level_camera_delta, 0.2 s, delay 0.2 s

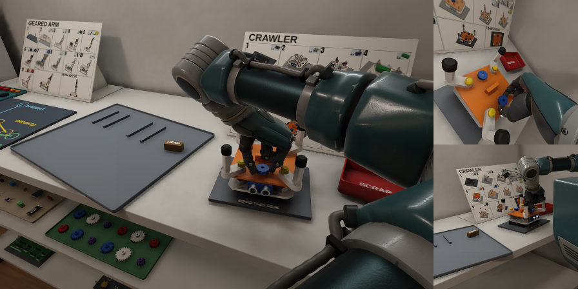R 85 295 394, 1 100 2, 99 -1 12, 11, tips 15 29 124, 16 64 125, 7 45 63, -10 42 56, -22 41 51. Camera 377, -1 53 85, 100 1 0

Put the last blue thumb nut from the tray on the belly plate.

R500500502499438500502t499498500i500501500m500500500r500500500l500500500
